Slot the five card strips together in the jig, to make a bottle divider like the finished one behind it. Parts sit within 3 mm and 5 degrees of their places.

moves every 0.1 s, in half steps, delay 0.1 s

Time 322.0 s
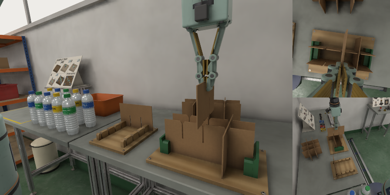C512 R544517373500600500585500447002e444373381

R500512500
R500512500
R498514500
R498514500
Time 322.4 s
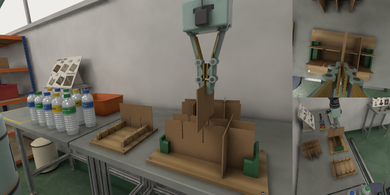C512 R544520373500600500585500447002e445374381

R500514500
R500514500
R502516500
R502520500
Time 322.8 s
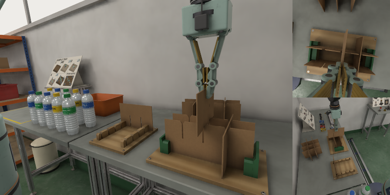C512 R544523373500600500585500447002e446375381

R500522500
R498526500
R498524502
R500524502
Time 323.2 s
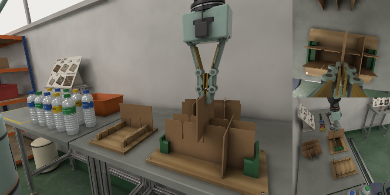C512 R544528373500600500585500447002e448377381

R500524500
R500524498
R500524498
R500524500
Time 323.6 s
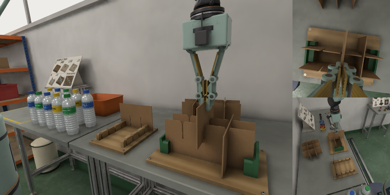C512 R544533373500600500585500447002e450379381

R500526500
R500528500
R500528500
R500528500
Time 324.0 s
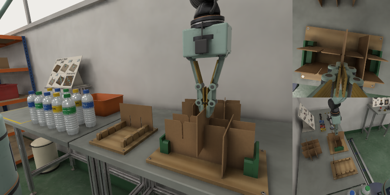C512 R544538373500600501585500447002e453381380

R500528500
R498530500
R498528500
R500520500
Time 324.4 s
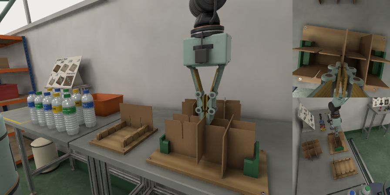C512 R544544374500600501585500447002e455384380

R500514500498500500500
R500510502
R500510502
R500510500
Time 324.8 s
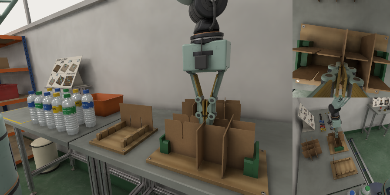C512 R544548374500600500585500447002e457386381

R500510500
R500508500
hold
hold
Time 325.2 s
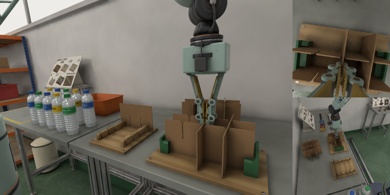C512 R544549374500600500585500447002e457386381

R500502500
R500500500500500500514
hold
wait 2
R500496500
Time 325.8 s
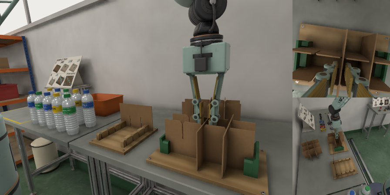C512 R544549374500600500585500447020e457386381

R500478500
R500456500
R498446500
R498450498
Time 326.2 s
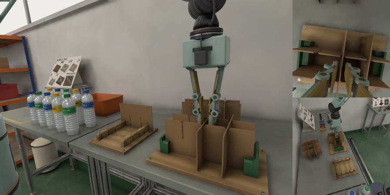C512 R544543374501600500585499447020e455384381

R498472498
hold
R500500500
hold
